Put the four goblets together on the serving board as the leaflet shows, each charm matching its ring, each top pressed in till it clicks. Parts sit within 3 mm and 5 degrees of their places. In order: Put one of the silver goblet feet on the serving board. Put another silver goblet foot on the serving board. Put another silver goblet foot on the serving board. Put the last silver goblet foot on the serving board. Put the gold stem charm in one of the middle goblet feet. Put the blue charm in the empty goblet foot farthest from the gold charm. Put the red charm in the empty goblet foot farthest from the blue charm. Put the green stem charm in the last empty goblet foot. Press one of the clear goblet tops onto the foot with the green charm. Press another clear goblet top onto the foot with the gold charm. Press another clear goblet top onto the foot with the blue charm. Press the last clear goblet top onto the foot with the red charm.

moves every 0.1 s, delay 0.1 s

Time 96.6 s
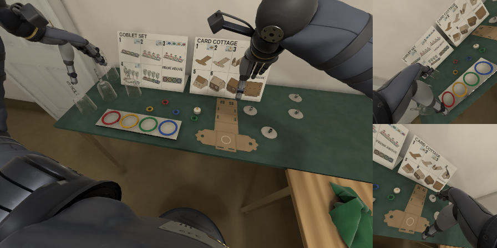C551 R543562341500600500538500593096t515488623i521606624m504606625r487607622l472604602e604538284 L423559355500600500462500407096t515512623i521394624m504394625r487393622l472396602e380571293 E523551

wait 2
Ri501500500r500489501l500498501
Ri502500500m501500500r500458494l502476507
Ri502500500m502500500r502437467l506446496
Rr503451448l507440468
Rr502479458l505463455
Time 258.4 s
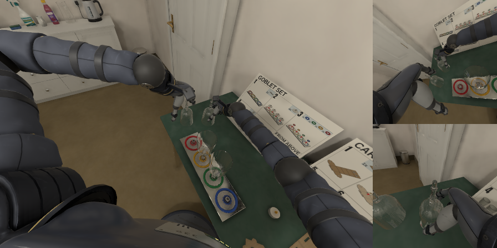C551 R536649392451586513525500597084t515498625i524597626m506597625r490540566l479539560e576596286 L499591343500600500441500420096t515510623i524400626m506395625r490460566l479461560e404530321 E520551

Rt500510500i500489500m500488500r499500500
Rt500509500i500490500m500490500r499500500
Rt500497500i500501500m501500500
Rt501513500i499495500m500494499r500501499l500500499
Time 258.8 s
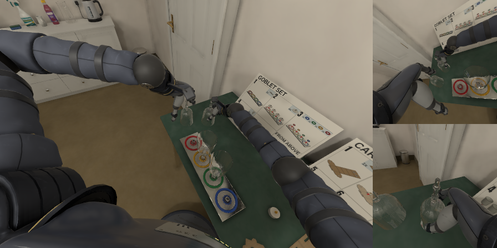C551 R536650392451586513525500597064t515506625i524585626m506585626r490540566l479539560e576596286 L499591344500600500441500420096t515510623i524400626m506395625r490460566l479461560e404530321 E520551

Rt502529496i499488499m500488497r500500497l501500497
Rt502540492i498481498m499482496
R500494499t502537493r500500497l501500497
R501488499t502539491i498478497m500478495r500500497
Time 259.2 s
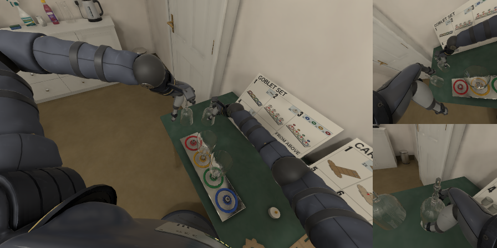C551 R536650392451586513525500597061t516509625i524585626m506585625r490540563l479539557e576596286 L499591344500600500441500420096t515510623i524400626m506395625r490460566l479461560e404530321 E520551

R503483497501500504500l500500498
R506478493503501509500r500500497l500500498
R511475488504501512500
R514474484505501515500t501538492i498480497m499480495r500501497l500501498e531511477
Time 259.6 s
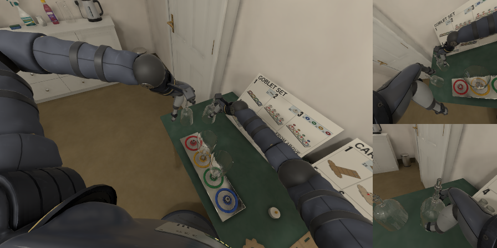C551 R537641390444582516526499596061t516508625i524584626m506584625r490540560l479539554e585599281 L499591343500600500441500420096t515510623i524400626m506395625r490460566l479461560e404530321 E520551

R516475482506502517500t501536493i498481498m499481496l500501498e530511474
R517477483506502517500t501534494i499482498m500482496r500501498e526512473 L501500500t500502500i500495498m500498500
R516480483506501517500t501532494i499483498m500483496r500501499l500501499 L504501502498499498500e502498501
R515482483506501517500t501531495i499484498m500483497r500501499l500501499 L509502505495498495500
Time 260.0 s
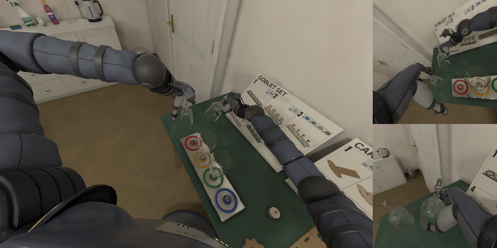C551 R544630384427564524529498596061t515508625i524584625m506584625r490541557l479540552e596603270 L500591344500600499441500420096t515511623i523399626m506394625r490460566l479461560e404530322 E520551

R515482484506502517500t501530495m500484497r500501499l500501499 L513503508493497492500
R515483485506501517500r500501499l500501499 L516505509491497490500
R514483484506501517500i498485499r499501499 L517505510489496488500
R513483484506502517500 L516504511489496488500
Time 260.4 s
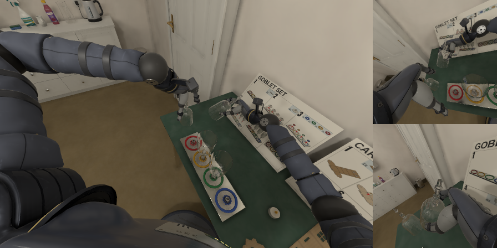C551 R549622378415544530532497595061t515508624i525584625m506584625r490542556l478542551e600607262 L505592346511599490443498418096t515512623i523399626m506394625r490460566l479461560e406532323 E520551

R512483483506502517500 L516505510489496487500
R513483483506501517500 L516506510488496487500
R513483482506501517500t502532495i498484498m500483497r500501500 L515506509488496487500
R514482481506501517500 L514506509488496487500e504510504
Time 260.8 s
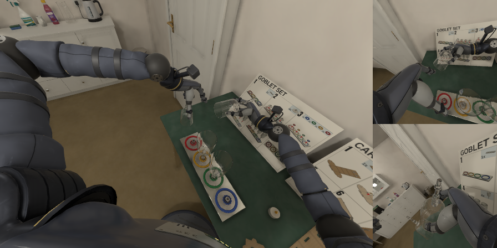C551 R556613370408516535535498593061t515508624i524584626m506584625r490542556l478542551e600615250 L514595351533590472448493415096t515512623i523399626m506394625r490460566l479461560e407538326 E520551

R515482481506501517500 L514506509488495487500
R515481481506502517500 L514505509489495488500
R513482482505502515500 L513505508489496488500
R512483484505501513500 L513506508488496487500
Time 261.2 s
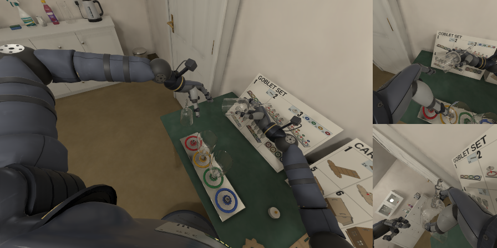C551 R562604361408489538539499592061t515508625i524584625m506584625r490543556l478542551e595621241 L521597354551576460452487413096t515512623i523399626m506394625r490460566l479461560e409544328 E520551

R511487488504500510500 L513507508488495487500
R508491491502500507500 L513507508488495487500
R504494494502500504500 L514507508488496487500
R503498497501500502500 L515507508489496487500
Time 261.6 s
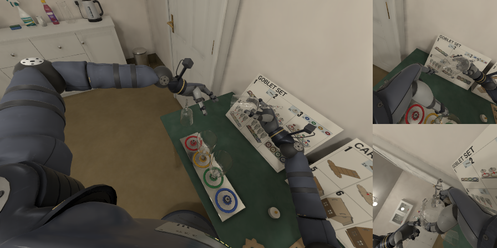C551 R567598356411476538539500592061t515508625i524584625m506584625r490543556l478542551e592624237 L528599358567556452454480413096t515512623i523399626m506394625r490460566l479461560e412554329 E520551

R501499499 L516507509489495488500
Rt503532495 L516507509488495488500
L517507509488496487500
L517508509489496487500
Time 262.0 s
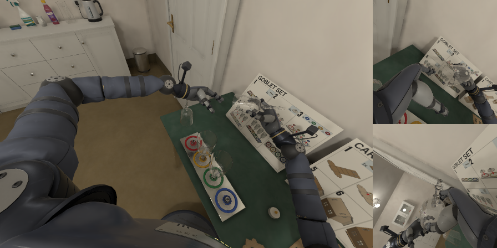C551 R567597356411475538539500592061t515508625i524584625m506584625r490543556l478542551e592624237 L535601361579533448455473415096t515512623i523399626m506394625r490460566l479461560e416569329 E520551

L517507507490496489500
L516506506491496490500
Rt502534494i499483498 L513505505493497492500
L509504504495498495500
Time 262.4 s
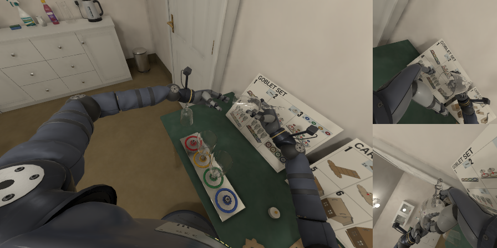C551 R567598356411475538539500592061t515508625i524584625m506584625r490543556l478542551e592624237 L542603364585514449455469416096t515512623i523399626m506394625r490460566l479461560e421579328 E520551

L506502502497499497500
Rt502533494i498484498 L503501501
hold
Rt502532495i498485498 L500500500
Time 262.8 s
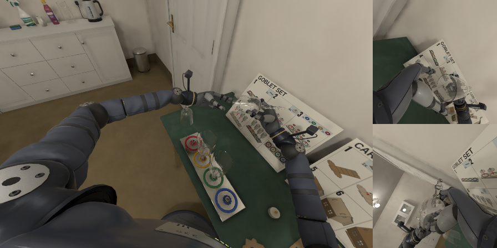C551 R567598356411475538539500592061t515508625i524584625m506584625r490543556l478542551e592624237 L545604366586507450455467417096t515512623i523399626m506394625r490460566l479461560e425584327 E520551

hold
hold
Rt502531496m499484497 L507494495500498501500
L515489491500497502500e504479511
Rt502532495 L519488491e508477512
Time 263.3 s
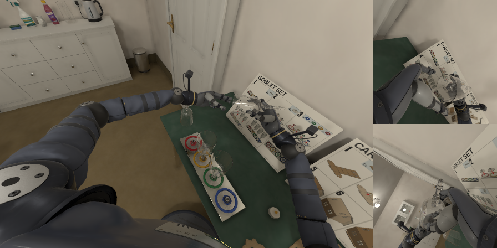C551 R567598356411475538539500592061t515508625i524584625m506584625r490543556l478542551e592624237 L546603365587508451456467417096t515512623i523399626m506394625r490460566l479461560e425583328 E520551

Rt502535494i499484498m500483496 L518492492500499501500t500495501i500501499m500504500e510481510
Rt503538492i499482498m500482496 L513495494500499501500m500505500e508487507
Rt503540491i498481497m500481495 L508497496t500492501i501504499m500508500
L505498497t500486500i501505498m500512500
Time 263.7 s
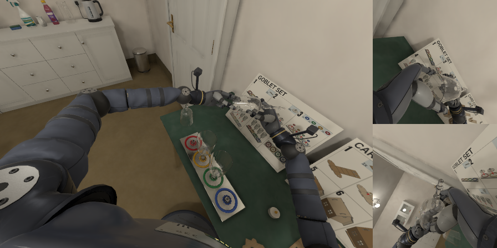C551 R567597356411475538539500592061t515508625i524583625m506584625r490543556l478542551e592624237 L553599362588509453459466415093t515508624i523403627m506397625r490460566l479461560e428574333 E520551

Rt502538493i498481498 L504498498t500487500m501512500
Rt502536493i499482498m500482496 Lt500489500i500509499m501512500
Rt501534494i499484498m500483496 Lt500497501i500500501m501500500
Rt501531495i499485499m500484497 Lt501482500i499505501m500506499r500499498l500500498
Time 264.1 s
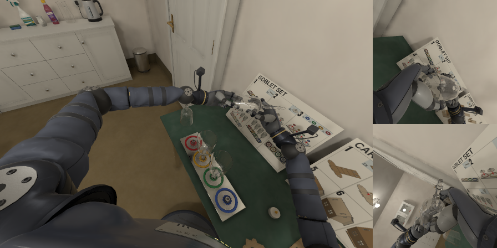C551 R567597356411475538539500592061t516508625i524583625m506584625r490543556l478542551e592624237 L555599361588509453459466416072t515497624i524411625m507409625r490460566l479461560e430573333 E520551

Rt501530496i498486499m500485497 Lt502466497i499512501m499513499r500500497
Rt501529496m500485497 Lt503461495i499517500m499517498l501500497
Lm499518498r500500497
Rt501522498i499489499m500488498 Lt503461493i499519499m500521497r500500497l501499497
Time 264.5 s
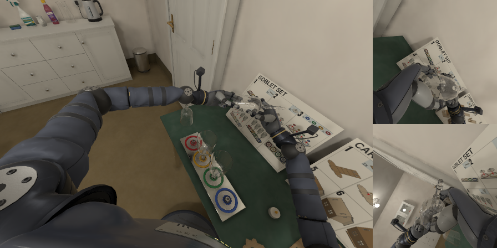C551 R567597356411475538539500592061t515508625i524584625m506584625r490543556l478542551e592624237 L555598361588509453458466416069t515494625i524411626m506409625r490460563l479461557e430573333 E520551

R500500500t501507500i500496500m500496500 Lr500500497
R502501499t500499500i500501500m500501500 Lt503460492r500500497l500500498
R506502497t500498500i500502500m500502500 L498501501r500500497l500500498
R512504494t500497500i500503500m500503500 L496501502
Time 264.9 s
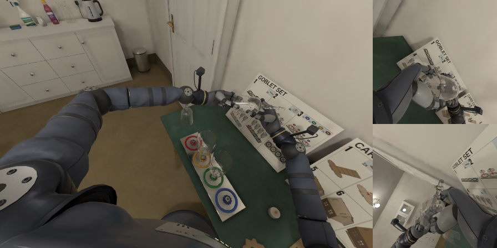C551 R568597356411475538539500592064t515506625i524585625m506585626r490543556l478542551e592624237 L555599361588509453458466416068t515494625i524412626m506410625r491460560l479460554e430573333 E520551

R523507490t500496500i500504500m500504500 L490503504
R531509486t500490500i500511500m500511500r500498504l501498504 L484504505t503461493r499499498l500499499
R529508487t500488500i499511500m500512500r500499503l500499503 L481502504501501500500t503462494m500519497
R522507488t501492500i499509500r500498506l501498506 L482499501503502501500t503463494i498517499l500499499
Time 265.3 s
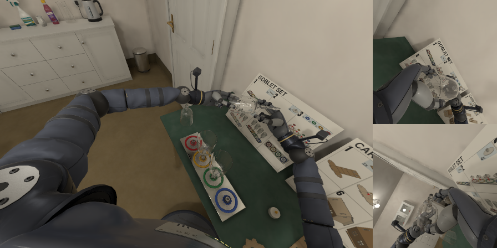C551 R577600352411475538539500592076t514501625i524591626m506592626r490542557l478541552e594623234 L551600363588509453459466415068t515494625i524411626m506409625r490460558l479460553e427575332 E520551

R514510479501499497500i500504500r500500504l500499503e507499483 L487491491507505502500
R507514468501498493500r500500504l500500503 L492482481512508503500t503464494r500498499l500499499
R500515459501496490500t500501500r500500502l500500502 L497478475514510503500m499518497
R495515454501495489500r500500502 L499477475515510503500t503465494
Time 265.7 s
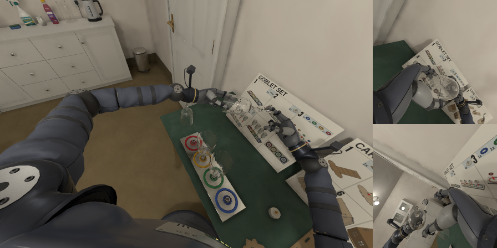C551 R584605342409479537538498592093t515493625i524601626m506600626r490541563l478540557e597623226 L545597359584517449454474415069t515494625i524411626m506409625r490459556l478459551e421572330 E520551

R492516453501495487500r500500502 L499478476516510504500
R491517454501495486500l501500501 L500480477516511504500i499516499
R491516454501494485500r500499501 L501482476515511503500t502466495e500479503
R491516454501493485500 L501484475515511503500
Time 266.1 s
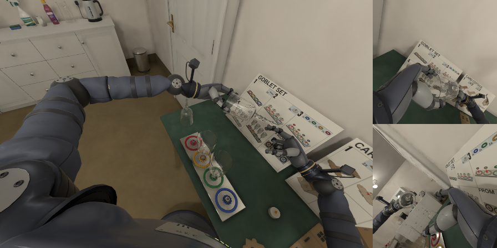C551 R581613322405497530530490595092t515493624i524601626m506600626r490541565l478539559e598622209 L544588348574535443442491419069t515494625i524411626m506410625r490457556l478458551e418563332 E520551

R490516454502493485500e504488463 L501487474516510504500t502467495m500517498
R490516455502494485500 L500490473515510504500
R490515455501494484500 L501491473515511504500t501469496i499515500m501516498
R490515454501494484500 L502493474515511504500
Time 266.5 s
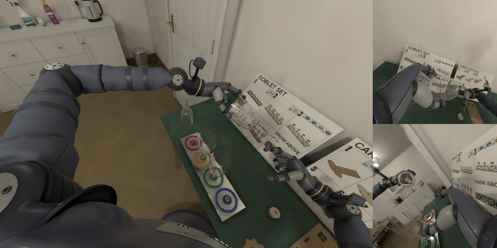C551 R577621302404518522519482597092t515493624i524601626m506600626r490540566l479539559e599616192 L544583337562553442430505429069t515494625i524411626m506410625r490457556l478458551e418554333 E520551

R491516454501493485500 L502495474515510503500i499514500
R491517454501493486500 L501496473516510503500e507479502
R490517454501494486500e489480465 L501497473516511504500t502468496i498515500e508478502
R489516455501495487500e486481466 L501498473515511504500
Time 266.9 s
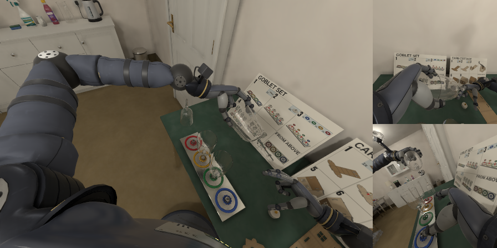C551 R573629281410540514505477597092t515493624i524601626m506600626r490540566l479539559e596609176 L544582326550569448419516443069t515494625i524411626m507409625r490457556l478458551e421547333 E520551

R490514459501495489500e485483470 L500500473515510504500t502467495i498516499m499517498
R491512465501496491500e485484476 L500500474515510504500t502465495m499518498
R493510475500497493500 L500503474515511504500t502464494i498517499
R495506483500498496500 L500504473515511503500t502465494
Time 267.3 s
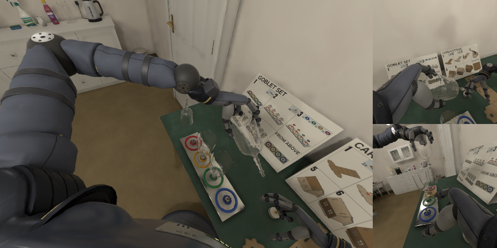C551 R570636263417555509495476597092t515493624i524601626m506600626r490540566l479539559e590600162 L544582314537583459410521461069t515494625i524411626m506410625r490457556l478458551e425537334 E520551

R497503490500499498500 L500507474516510503500t502466495
R498502495500499499500 L501509475516510504500i499516499
L501511475515511504500
L501512475515511504500t502467495m501517497
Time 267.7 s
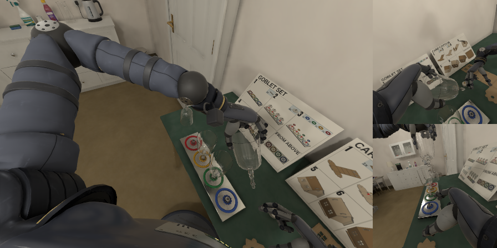C551 R568638257420559508492476597092t515493624i524601626m506600626r490540566l479539559e587598159 L544585304527593475404523482069t515494625i524411626m506410625r490457556l478458551e432532335 E520551

L500515475515510504500
L500517475515510503500t502468496i498515500m500516498
L500519476515510503500t502469496
L500520477516510504500i498514500e534498501
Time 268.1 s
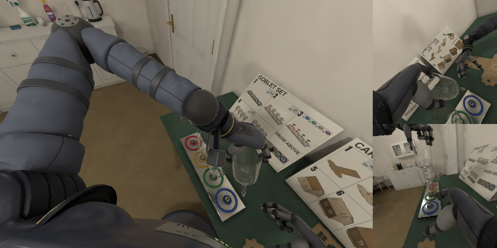C551 R568638257420559508491476597092t515493624i524601626m506600626r490540566l479539559e587598159 L544592293519598493402519502069t515494625i524411626m506410625r490457556l478458551e443531337 E520551

L500523478516510504500i499515500e537499500
L500525479515510503500t502468496e538503499
L499525482514510503500e536507498
L499524485512508503500t502467495i498516499m500517498e533509497
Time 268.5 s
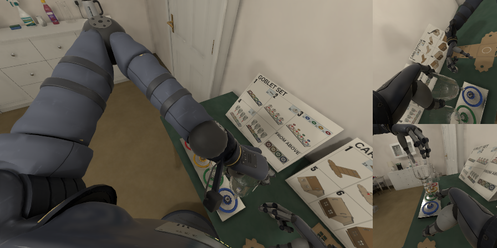C551 R568638257420559508491476597092t515493624i524601626m506600626r490540566l479539559e587598159 L544603284513598517403509523069t515494625i524411626m506410625r490457556l478458551e463533337 E520551

L499520490509506502500
L499515495506504502500
L499509498504502501500
L500504499502501500500
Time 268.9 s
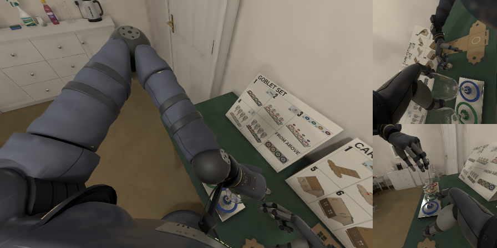C551 R568638257420559508491476597092t515493624i524601626m506600626r490540566l479539559e587598159 L544611280512595528405502531069t515494625i523411626m506410625r490457556l478458551e471536336 E520551

L500501500t502468496i499515500m501516498
hold
hold
hold
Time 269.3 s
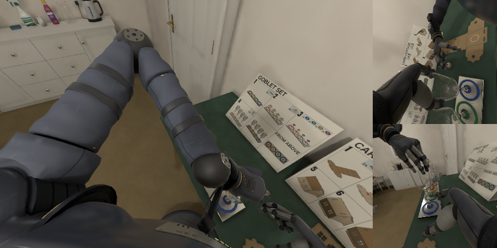C551 R568638257420559508491476597092t515493624i524601626m506600626r490540566l479539559e587598159 L544612280512595529405502532069t515494625i524411626m506409625r490457556l478458551e471536336 E520551

L499502500
L498504501t502467495i498516499m500517498
L499504501
L500503500
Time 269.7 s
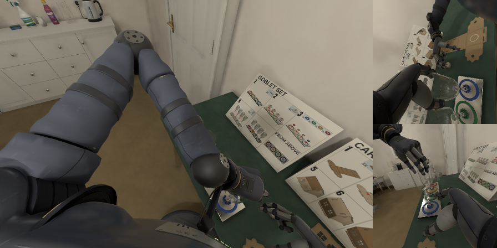C551 R568638257420559508491476597092t515493624i524601626m506600626r490540566l479539559e587598159 L544613281512595529405502532069t515494625i524411626m506410625r490457556l478458551e471538336 E520551

L500502500
hold
Lt502468496i498515500m500516498
hold
hold
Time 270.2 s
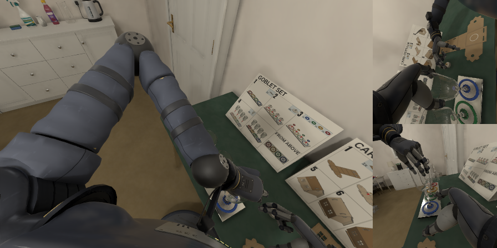C551 R568638257420559508491476597092t515493624i524601626m506600626r490540566l479539559e587598159 L544614281512595529405502532069t515494625i524411626m506409625r490457556l478458551e471538336 E520551

L500501500
L500503500t502467495i499516499m500517498
L500504500
L500505499
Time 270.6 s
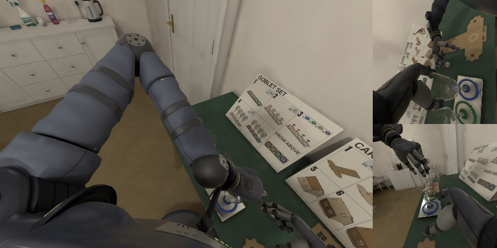C551 R568638257420559508491476597092t515493624i524601626m506600626r490540566l479539559e587598159 L544615281512595529405502532069t515494625i524411626m506410625r490457556l478458551e471539336 E520551

L500506500
L500506500
Lt502469496i498515500m500516498
L500501500
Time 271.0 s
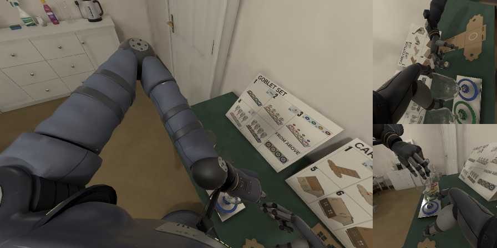C551 R568638257420559508491476597092t515493624i524601626m506600626r490540566l479539559e587598159 L544617280512595529405502532069t515494625i524411626m506410625r490457556l478458551e472542337 E520551

hold
hold
L500503500t502467495i498516499m500517498
L500507500
L500508500
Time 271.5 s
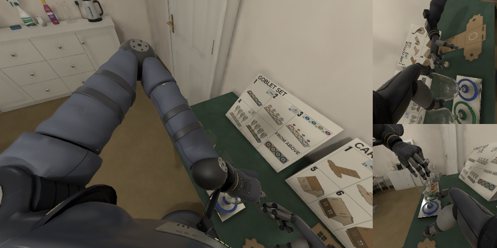C551 R568638257420559508491476597092t515493624i524601626m506600626r490540566l479539559e587598159 L544618281512595529405502532069t515494625i524411626m506410625r490457556l478458551e472543337 E520551

L499509500
L500511500t503468496i499515500m500516498
L500512501i499514500m500515498
R501500501 L500510501t503470497i499512500
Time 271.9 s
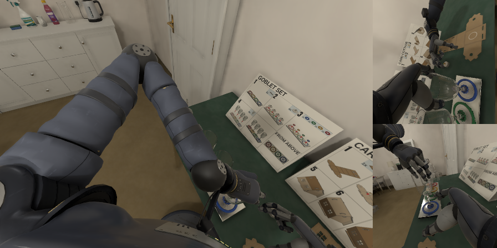C551 R568638257420559508491476597092t515493624i524601626m506600626r490540566l479539559e587598159 L544620280512595529405503532067t513493624i524413626m505410625r490457556l478458551e473546337 E520551

Lt502475498i499509500m501512499
L500505501t502479498i499508500m501511499
Lt502481499i499507500m501510500
Lt502479498
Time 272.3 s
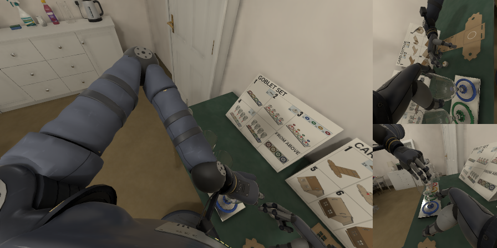C551 R568638257420559508491476597092t515493624i524601626m506600626r490540566l479539559e587598159 L544621280513595529405503532066t513493624i524413626m505410625r490457556l478458551e473546337 E520551

Lt502478498i499508500m501511499
Lt503475498i499510500m501513499
L500502501
L500499501
L500498501
L500498501
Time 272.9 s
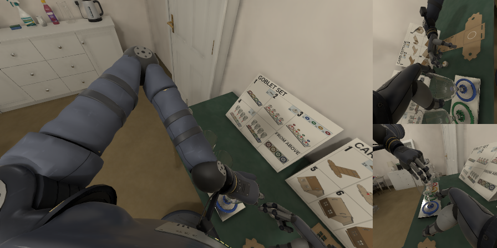C551 R568638257420559508491476597092t515493624i524601626m506600626r490540566l479539559e587598159 L544620280512595529405502532066t514492624i524413626m506410625r490457556l478458551e472545337 E520551

L499497500t501474497i499511500m500514498
Lt501473497i498512500m500515498
hold
hold
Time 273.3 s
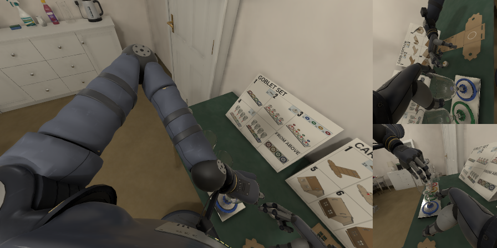C551 R568638257420559508491476597092t515493624i524601626m506600626r490540566l479539559e587598159 L544620280512595529405502532066t514492625i524413626m506410625r490457556l478458551e472545337 E520551

hold
L499501500
L498502500e500498500
L498502500t501472496i499513499
hold
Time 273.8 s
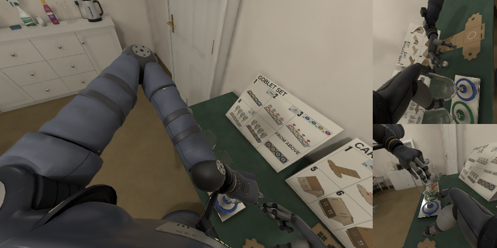C551 R568637257420559508491476597092t515493624i524601626m506600626r490540566l479539559e587598159 L543620280512595529405502532066t514492625i524413626m506410625r490457556l478458551e472544337 E520551

L500501500
Lt501473497i498512500m501515498
Lt501474497i498511500
Lt500476497m501514498
Lt500482499i499508500m501510499
L500499500t500494500i500503500m500504500
L500498500t500501500i500499500m500499500
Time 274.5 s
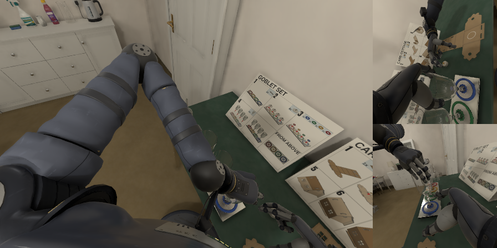C551 R568637257420559508491476597092t515493624i524601626m506600626r490540566l479539559e587598159 L543620280512595529405502532066t513492625i524413626m506410625r490457556l478458551e472544337 E520551

L500498500t500502500i500498500m500498500
L500497500t500502500i500496500m500497500
L500493500t500503500i500496500m500496500
L499489500t501513499i500488500m500489500r500500503l500502504
